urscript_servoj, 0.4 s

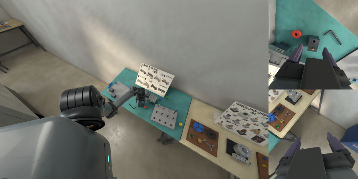R joints -3 11 -3 112 1 -72 7, 531 -294 1162, 61 -11 -79, -4 -99 11, 94. L joints 0 13 34 71 -45 -74 -105, 353 497 937, 0 0 -100, -91 42 0, 70. Torso joints 735. Base. Head 76 56. Camera 177 69 1857, 14 55 -83, 97 -24 0
servoj([-0.0514, 0.1978, -0.0607, 1.9541, 0.0123, -1.2491, 0.1281]) # right
rq_move(0) # right
servoj([-0.0026, 0.2351, 0.5873, 1.2413, -0.7867, -1.2939, -1.8349]) # left
rq_move(65) # left
set_torso([0.735])
set_base([0.000, 0.000, 0.0000])
set_head([1.3270, 0.9715])

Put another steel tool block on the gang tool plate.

servoj([0.0027, 0.2820, 0.4972, 1.1301, -0.7008, -1.1857, -1.8538]) # left
rq_move(103) # left
set_base([0.000, 0.000, 0.0001])
